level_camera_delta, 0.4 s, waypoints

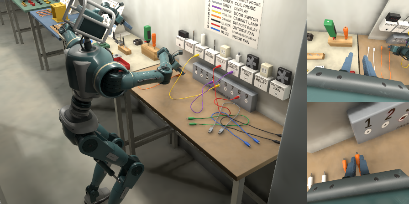R 150 967 1918, 58 78 24, 38 0 -92, 12. L -189 718 2135, 67 70 24, 34 0 -94, 30. Base. Camera 1021, -2 53 85, 100 4 0

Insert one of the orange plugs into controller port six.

R486376423500496499488 L500500500 B500500500
